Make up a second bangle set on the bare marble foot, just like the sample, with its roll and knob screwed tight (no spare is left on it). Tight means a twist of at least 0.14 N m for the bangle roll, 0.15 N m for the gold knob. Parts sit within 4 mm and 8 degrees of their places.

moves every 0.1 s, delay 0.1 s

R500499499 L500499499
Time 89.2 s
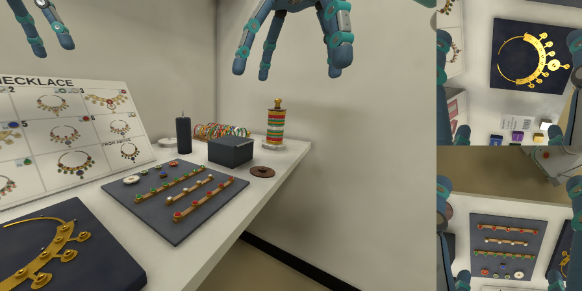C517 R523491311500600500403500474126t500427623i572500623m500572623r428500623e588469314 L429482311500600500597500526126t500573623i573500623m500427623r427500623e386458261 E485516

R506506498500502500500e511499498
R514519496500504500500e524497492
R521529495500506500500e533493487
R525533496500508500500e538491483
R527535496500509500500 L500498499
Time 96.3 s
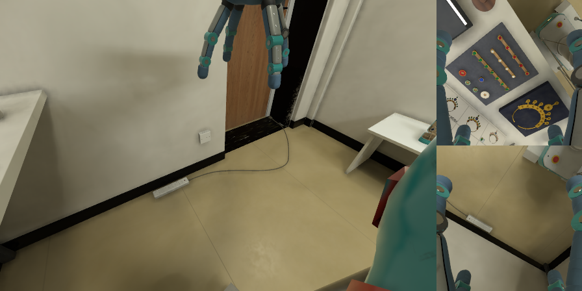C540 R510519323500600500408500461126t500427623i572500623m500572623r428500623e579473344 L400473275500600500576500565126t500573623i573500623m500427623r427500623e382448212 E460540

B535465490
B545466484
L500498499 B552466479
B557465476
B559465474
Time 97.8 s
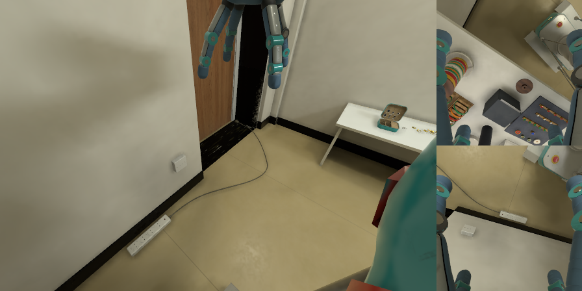C540 R510519323500600500408500461126t500427623i572500623m500572623r428500623e579473343 L400473275500600500576500565126t500573623i573500623m500427623r427500623e382448211 E460540

B544465578
R498498499500499500500 B551468590
L501498499 B556471595
L499499500 B560475600
B562478604
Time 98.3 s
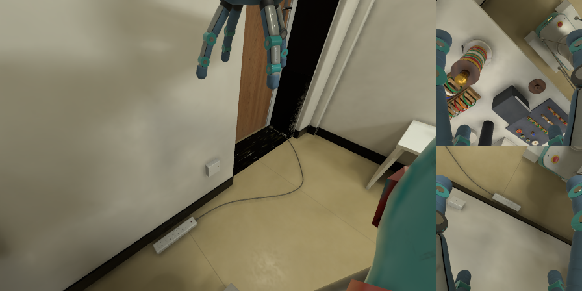C540 R510520323500600500408500460126t500427623i572500623m500572623r428500623e579473343 L400473275500600500576500565126t500573623i573500623m500427623r427500623e383448210 E460540

R499498499 B560481603
B556484597
R500498499 L500498499 B550488589
B543490580
B534493569
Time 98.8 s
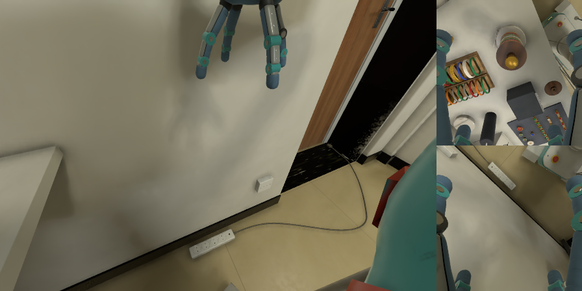C540 R510519323500600500408500460126t500427623i572500623m500572623r428500623e579473343 L400473275500600500576500565126t500573623i573500623m500427623r427500623e383448210 E460540

B524495557
B513496543
R503498497
L503498498
R503498499 L503498500
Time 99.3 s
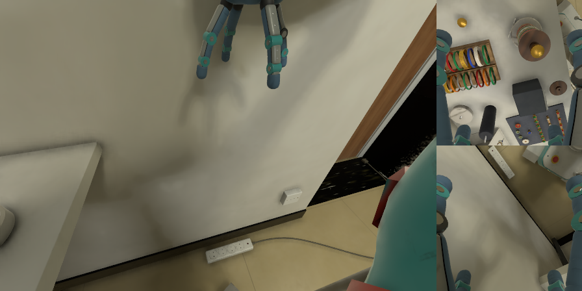C540 R510519322500600500408500460126t500427623i572500623m500572623r428500623e579473343 L400473275500600500576500565126t500573623i573500623m500427623r427500623e383448210 E460540

R501499500500501500500
hold
hold
hold
E506499
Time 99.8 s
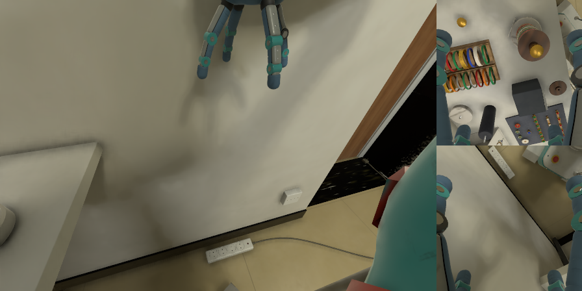C540 R510519322500600500408500461126t500427623i572500623m500572623r428500623e579473343 L400473275500600500576500565126t500573623i573500623m500427623r427500623e383448211 E460540

E524497
E552494
E585491
E614487
E636484
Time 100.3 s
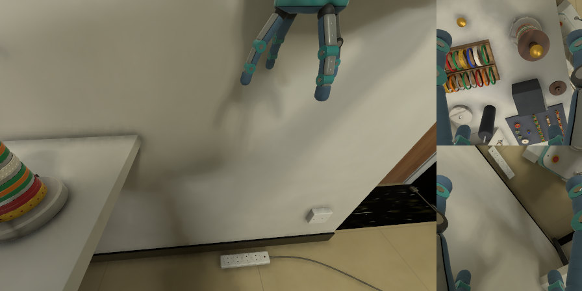C539 R533520317500600500401500485126t500427623i572500623m500572623r428500623e605474320 L414474298500600500590500544126t500573623i573500623m500427623r427500623e382449240 E474538

E648483
E649483
E640484
E621486
E594489
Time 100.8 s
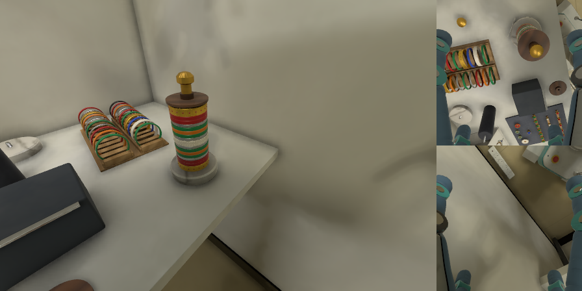C533 R588522261500600500423500564126t500427623i572500623m500572623r428500623e638476209 L495476338500600500593500462126t500573623i573500623m500427623r427500623e430451323 E523533

E559493
hold
hold
hold
hold
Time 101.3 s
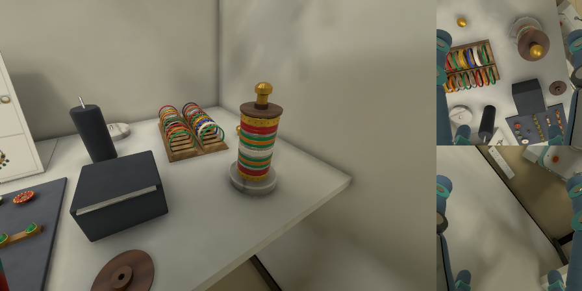C532 R593523243500600500438500578126t500427623i572500623m500572623r428500623e631476182 L517476336500600500583500444126t500573623i573500623m500427623r427500623e451451335 E534531

hold
hold
L484503500500495500500t500498500i498500500m500502500r502500500e482497502
L468509501500489500500t500490500i490500500m500510500r510500500e461491502
L455511502500485500500t500488500i488500500m500512500r512500500e447484498
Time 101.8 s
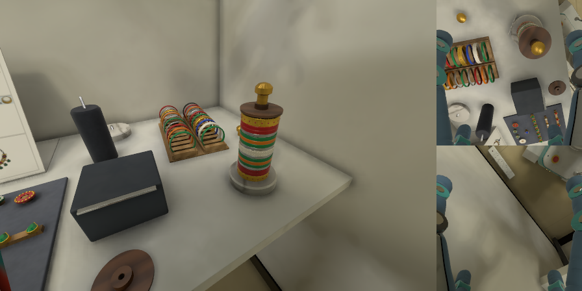C532 R593523243500600500438500578126t500427623i572500623m500572623r428500623e631476181 L513478336500600500586500449126t500571623i571500623m500429623r429500623e447451335 E534531

L450511501500484500500t500489500i489500500m500511500r511500500e444488495
L449512500500483500500t500493500i489500500m500511500r511500500e445497493
L450513500500483500500t500494500i490500500m500510500r510500500e447501490
L449514502500483500500t500495500i496500500m500504500r504500500
L447514503499482500500t500495500i496500500m500504500r504500500
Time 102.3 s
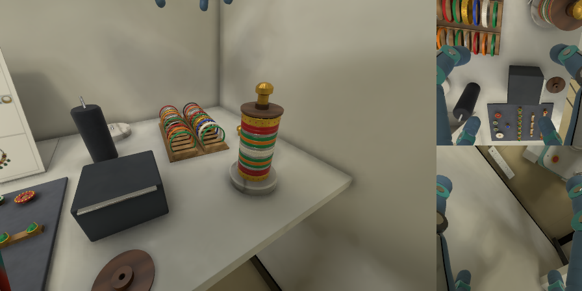C532 R593523243500600500438500578126t500427623i572500623m500572623r428500623e631476181 L483487337500600500598500481094t500555624i553500623m500447623r447500623e412447330 E534531

L448514503499482500500t500502500i494500500m500506500r506500500
L449514503500483500500t500491500i478500498m500522498r522500498
L449513504500483501500t500497500i500500499m500500499r500500499
L448512504500482501500i505500500m500495500r495500500
L448512504500482500500
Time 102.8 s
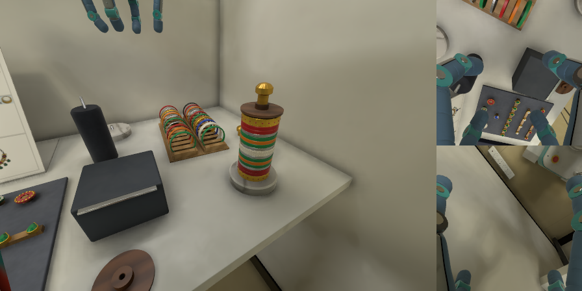C532 R593523242500600500438500578126t500427623i572500623m500572623r428500623e631476181 L455495340500600500599500515082t500550624i546500623m500454623r454500623e387447315 E534531

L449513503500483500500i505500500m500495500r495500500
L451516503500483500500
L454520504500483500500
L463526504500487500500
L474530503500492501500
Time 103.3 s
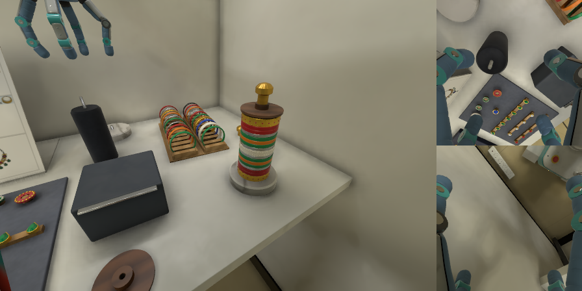C532 R593523243500600500438500578126t500427623i572500623m500572623r428500623e631476182 L431505342501600500590500543088t500550624i551500623m500449623r449500623e375444298 E534531

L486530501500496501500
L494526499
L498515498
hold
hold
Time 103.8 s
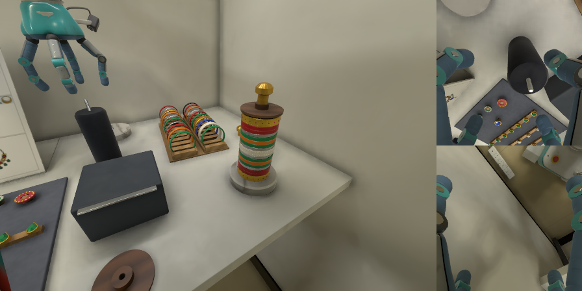C532 R593523243500600500438500578126t500427623i572500623m500572623r428500623e631476182 L425518342500600499588500548088t500550624i551500623m500449623r449500623e373444296 E534531

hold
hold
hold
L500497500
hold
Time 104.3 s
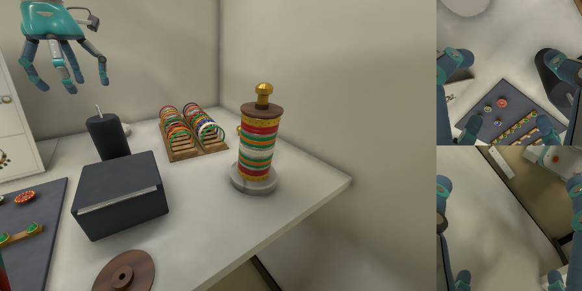C532 R593523243500600500438500578126t500427623i572500623m500572623r428500623e631476182 L425518342500600500588500548088t500550624i551500623m500449623r449500623e373444296 E534531

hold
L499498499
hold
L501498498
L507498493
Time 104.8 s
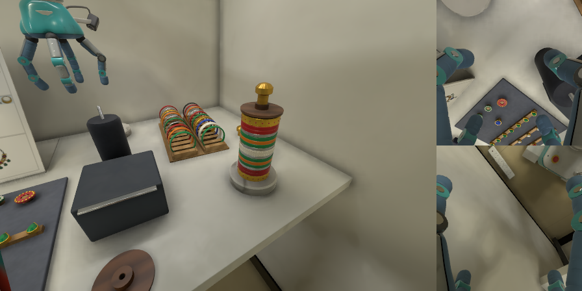C532 R593523243500600500438500578126t500427623i572500623m500572623r428500623e631476182 L426518341500600500588500548088t500550624i551500623m500449623r449500623e373444296 E534531

L515498486
L520497482
L523497481
L524498481
L524498481
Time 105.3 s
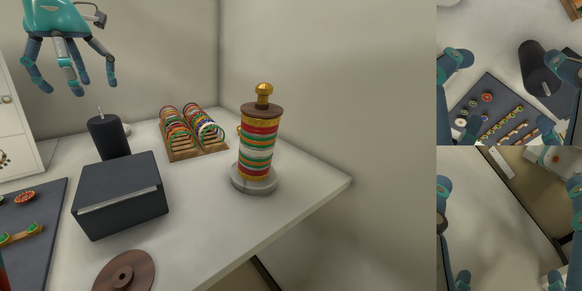C532 R593523243500600500438500578126t500427623i572500623m500572623r428500623e631476182 L437517333500600500588500548088t500550624i551500623m500449623r449500623e375445299 E534531

L522498481
L518499484
L510499490
hold
hold
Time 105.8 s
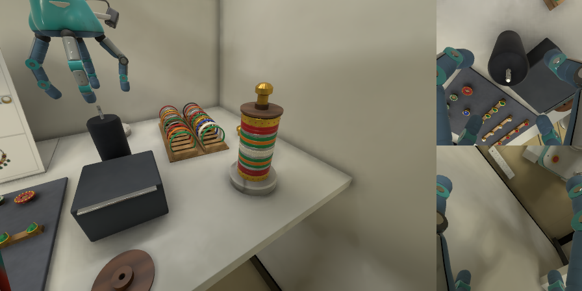C532 R593523243500600500438500578126t500427623i572500623m500572623r428500623e631476182 L444517326500600500588500548088t500550624i551500623m500449623r449500623e377447304 E534531

hold
L499507501
L499517501
L499523500
L499526500
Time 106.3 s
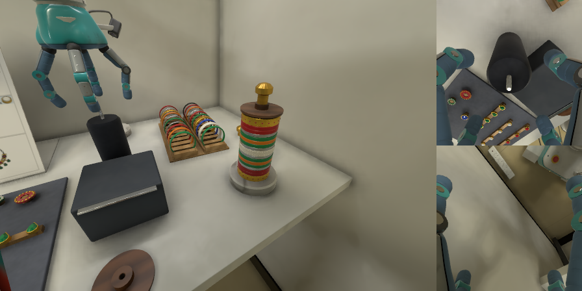C532 R593523243500600500438500578126t500427623i572500623m500572623r428500623e631476181 L444524326500600499588500548088t500550624i551500623m500449623r449500623e378448306 E534531

L500528500
L500529500
L499523500
L499515499
L500506499
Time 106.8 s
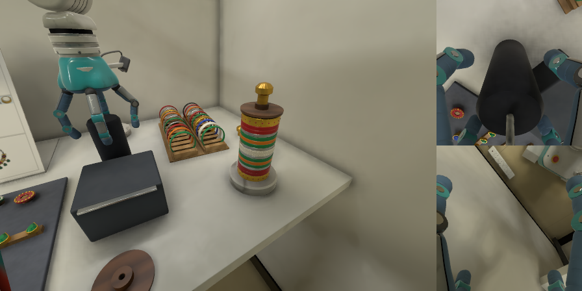C532 R593523242500600500438500578126t500427623i572500623m500572623r428500623e631476181 L444538327500600499588501548088t500550624i551500623m500449623r449500623e380454311 E534531

L500501499
hold
hold
Lt500496500i496500500m500504500r504500500
Lt500488500i488500500m500512500r512500500
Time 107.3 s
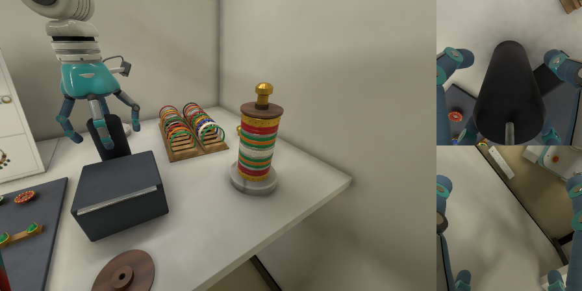C532 R593523243500600500438500578126t500427623i572500623m500572623r428500623e631476182 L444539327500600499588500548086t500550624i550500623m500450623r450500623e381454311 E534531

Li488500500m500512500r512500500
Lt500491499i488500500m500512500r512500500
Lt500488499i488500500m500512500r512500500
Lt500488500i488500500m500512500r512500500
Lt500498499i497500499m500503499r503500499
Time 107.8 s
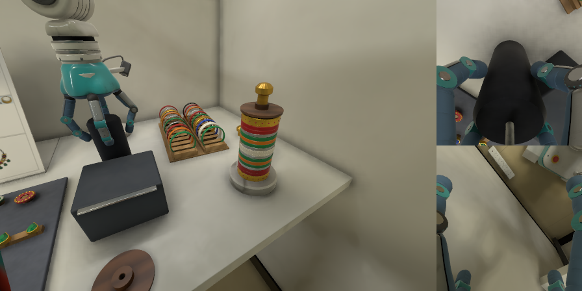C532 R593523243500600500438500578126t500427623i572500623m500572623r428500623e631476182 L444539327500600499588500548053t500532623i533500623m500466624r466500624e381454311 E534531

Lt500498499i494500498m500508498r508500498
Lt500493497i488500496m500514495r514500495
Lt500490497i486500496m500516495r516500495
Li486500496
hold
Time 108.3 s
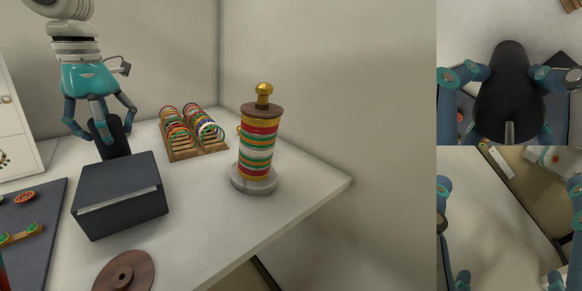C532 R593523243500600500438500578126t500427623i572500623m500572623r428500623e631476182 L444539327500600499588500548051t500532623i532500623m500467623r467500623e381454311 E534531

hold
L499489498
L499478498
L500464498
L499453500
L494451508500501500500
